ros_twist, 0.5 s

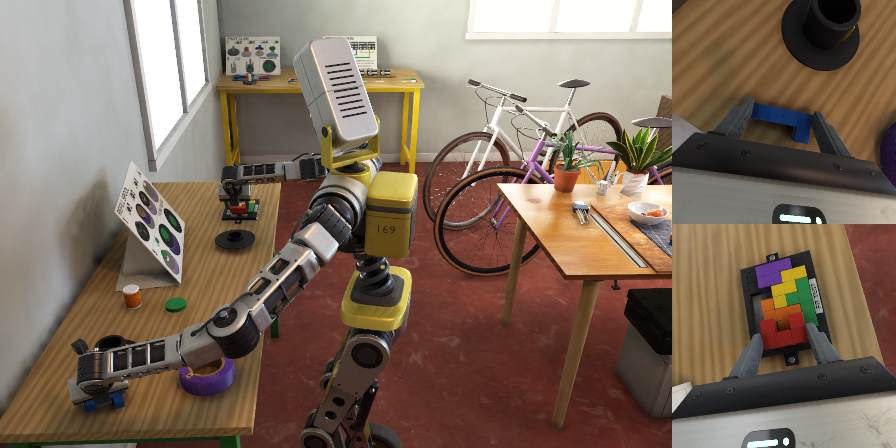R 568 -501 55, 16 -57 -81, -96 -27 0, 60. L 514 463 28, 38 -45 -81, -76 -65 0, 80. Base. Camera -216 1280 951, 20 -87 -45, -97 -22 0

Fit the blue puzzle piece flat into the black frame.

right_twist: {linear: {x: -0.001, y: 0.001, z: -0.011}, angular: {x: 0.00, y: 0.00, z: 0.00}}
right_gripper: {position: 0.050}
left_twist: {linear: {x: 0.000, y: 0.000, z: 0.000}, angular: {x: 0.00, y: 0.00, z: 0.00}}
left_gripper: {position: 0.071}
cmd_vel: {linear: {x: 0.000, y: 0.000}, angular: {z: 0.000}}
